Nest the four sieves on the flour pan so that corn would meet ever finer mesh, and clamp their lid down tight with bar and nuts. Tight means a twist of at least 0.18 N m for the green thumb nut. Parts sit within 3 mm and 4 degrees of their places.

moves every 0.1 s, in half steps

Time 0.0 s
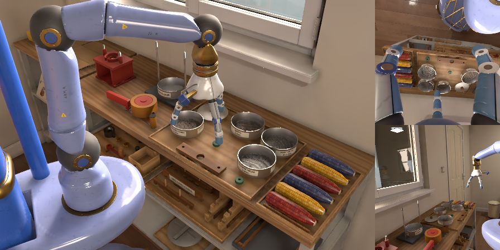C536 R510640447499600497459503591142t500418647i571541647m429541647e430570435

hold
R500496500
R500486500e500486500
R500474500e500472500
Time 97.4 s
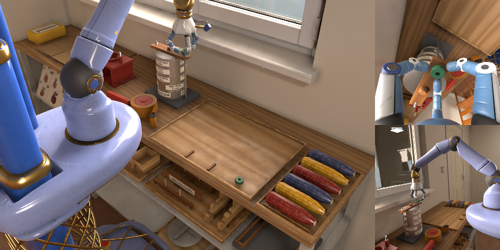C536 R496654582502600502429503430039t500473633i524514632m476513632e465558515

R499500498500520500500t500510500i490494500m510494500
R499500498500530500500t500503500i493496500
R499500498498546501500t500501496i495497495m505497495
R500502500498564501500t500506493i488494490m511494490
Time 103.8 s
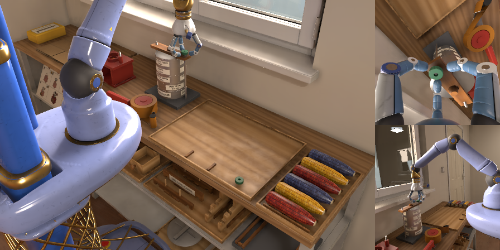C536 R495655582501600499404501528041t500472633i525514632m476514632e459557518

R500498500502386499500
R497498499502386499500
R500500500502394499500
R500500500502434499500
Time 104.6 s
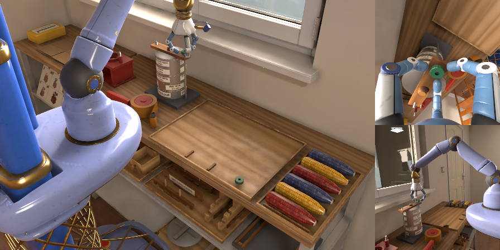C536 R495655582502600502429503429041t500472633i525514632m476514632e465558514

Rt500503500i498499501m502499501
R500500500500504500500t500509500i493496501m507496501
R502500499500510500500t500512499i490494500m510494500
R502500499500518500500t500511500i489494500m511494500
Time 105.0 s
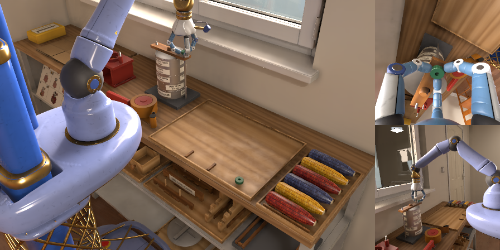C536 R496655582502600502425503433025t500480633i518510633m483510633e465558515

R500500500500530500500t500498499i499500499m501499499
R499500498498546501500t500501495i494497494m505497494
R499500498498564501500t500507493i487493489m512493489
R500500500498588501500t500511492i485491488m515492488
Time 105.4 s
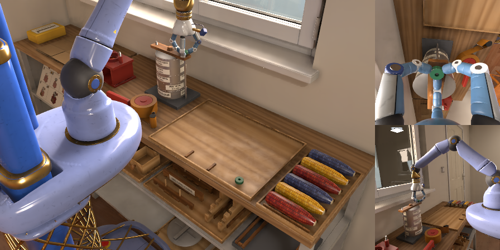C536 R495656582502600500405502470022t500480631i516509631m484509631e463557516

R499498498498606501500t500510494i486492490m513492490
R499498498498612501500e470496516
R499496498498616501500t500509495i487493491
R499498498498616501500m513493491
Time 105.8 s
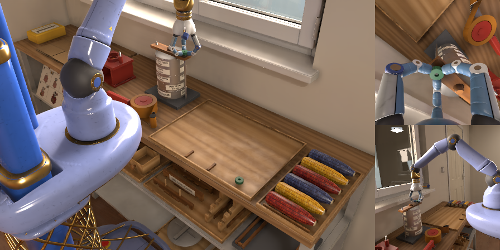C536 R495656582500600498410501543021t500480631i516509631m484508631e457557519

R498498497498616501500
R499498496498614501500
R499498496499614503500
R498498497499614503500
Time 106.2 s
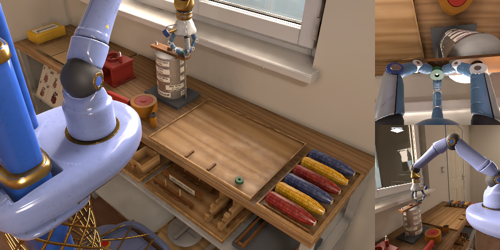C536 R495656582497600499488501599021t500480630i516509631m484509631e453558522

R498498497498616501500e470504516
R498496497498616501500e468506517
R496496498498614501500
R496498498498616501500
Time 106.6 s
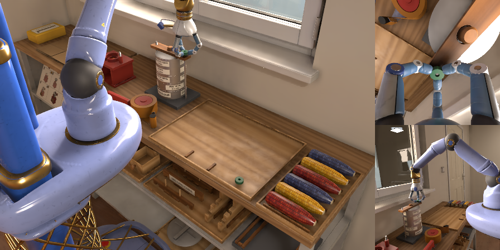C536 R496656583496600500569503572021t500481631i516509631m484509631e447559526

R496498498498616501500i488491490m513491490
R496498498500616500500
R496498498501614502500
R496498498499614503500e471514518
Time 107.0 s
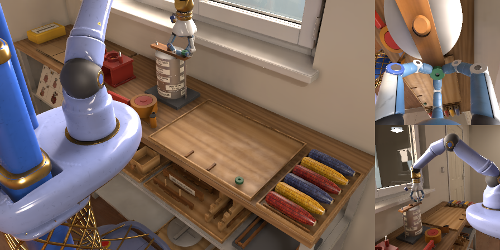C536 R496656583496600503600503502021t500481631i516509631m484509631e442561529

R497498499498616501500
R496498501498614501500
R496498501498614501500
R496498501498616501500
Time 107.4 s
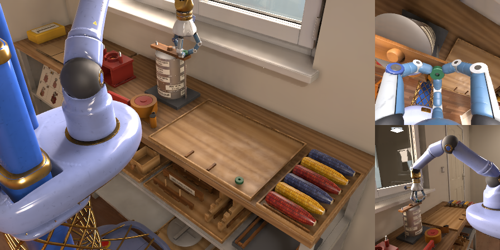C536 R496656582499600504556504417021t500480631i517508631m485509630e437565533

R497498502498616501500
R498498501498616501500e476522519
R498498501498614501500e474524518
R498498501498614501500e477522516
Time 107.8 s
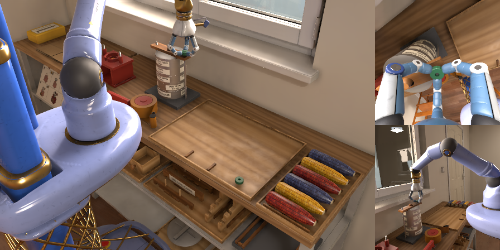C536 R496656582501600503471503404021t500480631i517508631m485509630e432570537

R498498501498606501500i486492490m512491491e480520514
R498498501500566500500e488514508
R500498500500522500500e497504502
hold
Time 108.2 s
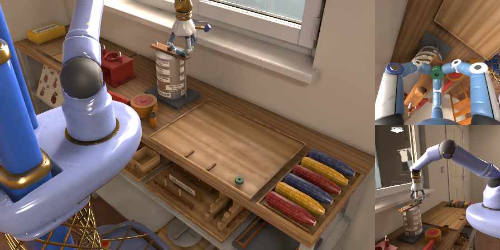C536 R496656582502600502435503424021t500480631i517508631m485508631e429573539

hold
R498496501500496500500t500507496i489494493m509493494
R498496501500490500500t500502499i496498498m503498498
R499498503500482500500t500499500i501500500m500501500
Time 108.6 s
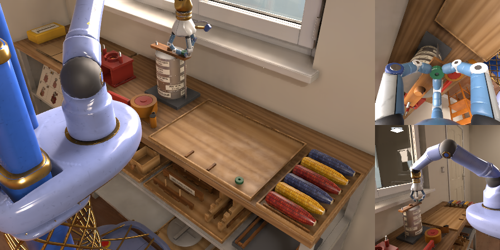C536 R496656582502600502440503420023t500479631i517509631m484508631e429572539

R499498503500470500500t500499500i501500500m499501500
R498498501500452500500t500498499i501500499m499501499
R500500500502434499500t500498499i501500499m498501499
R500500500502414499500t500494500i505501499m495503500
